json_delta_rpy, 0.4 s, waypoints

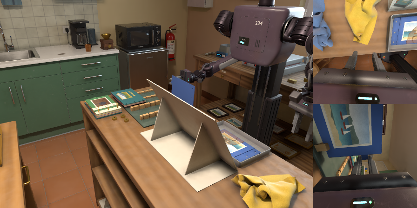R 356 -335 114, 100 -8 2, -2 1 100, 16. L 461 458 197, 0 0 -100, -26 -97 0, 40. Base. Camera 1204 708 603, -52 -74 -43, -82 57 0

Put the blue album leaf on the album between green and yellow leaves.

{"right": {"position": {"x": 33.4, "y": 6.1, "z": 40.7}, "rotation": {"roll": 0.8, "pitch": 5.9, "yaw": -0.1}, "grip": 0.06}, "left": {"position": {"x": -0.4, "y": -1.0, "z": 1.0}, "rotation": {"roll": 0.0, "pitch": -0.1, "yaw": 0.0}}, "base": {"forward": -0.2, "left": 0.0, "turn_left": 0.0}}
